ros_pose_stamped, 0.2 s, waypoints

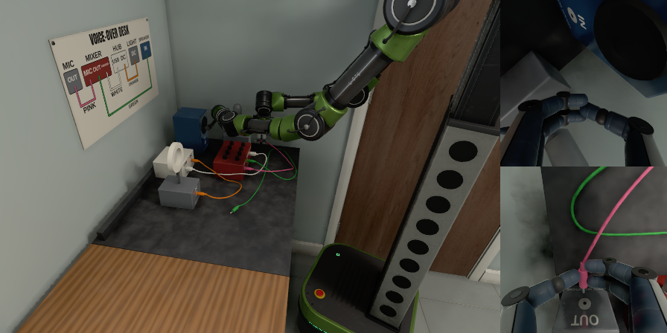R 601 -63 35, 3 1 -100, -44 90 0, 6, tips 0 -13 128, 12 10 130, -12 10 130. L 762 27 134, 49 -65 -58, 76 -2 65, 0, tips 0 4 128, 12 -3 130, -12 -2 129. Base. Camera 14 1016 688, 43 -72 -54, -85 -52 2
right_pose: {position: {x: 0.6009, y: -0.0634, z: 0.0350}, orientation: {x: -0.228, y: 0.973, z: 0.002, w: 0.018}}
right_gripper: {position: 0.0057}
right_thumb: {thumb_x: 0.0000, thumb_y: -0.0127, thumb_z: 0.1276}
right_index: {index_x: 0.0115, index_y: 0.0097, index_z: 0.1301}
right_middle: {middle_x: -0.0115, middle_y: 0.0104, middle_z: 0.1303}
left_pose: {position: {x: 0.7616, y: 0.0267, z: 0.1343}, orientation: {x: 0.714, y: 0.531, z: 0.002, w: 0.456}}
left_gripper: {position: 0.0000}
left_thumb: {thumb_x: 0.0000, thumb_y: 0.0038, thumb_z: 0.1283}
left_index: {index_x: 0.0115, index_y: -0.0033, index_z: 0.1301}
left_middle: {middle_x: -0.0115, middle_y: -0.0024, middle_z: 0.1295}
base: {forward: 0.0000, left: 0.0000, turn_left: 0.000}

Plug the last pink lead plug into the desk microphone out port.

right_pose: {position: {x: 0.6091, y: -0.0591, z: 0.0383}, orientation: {x: -0.228, y: 0.973, z: 0.002, w: 0.018}}
right_gripper: {position: 0.0000}
right_thumb: {thumb_x: 0.0000, thumb_y: -0.0103, thumb_z: 0.1266}
right_index: {index_x: 0.0115, index_y: 0.0076, index_z: 0.1291}
right_middle: {middle_x: -0.0115, middle_y: 0.0075, middle_z: 0.1288}
left_pose: {position: {x: 0.7653, y: 0.0214, z: 0.1261}, orientation: {x: 0.714, y: 0.531, z: 0.002, w: 0.456}}
left_thumb: {thumb_x: 0.0000, thumb_y: 0.0014, thumb_z: 0.1272}
left_index: {index_x: 0.0115, index_y: -0.0010, index_z: 0.1288}
left_middle: {middle_x: -0.0115, middle_y: -0.0015, middle_z: 0.1292}
base: {forward: 0.0001, left: 0.0000, turn_left: 0.000}
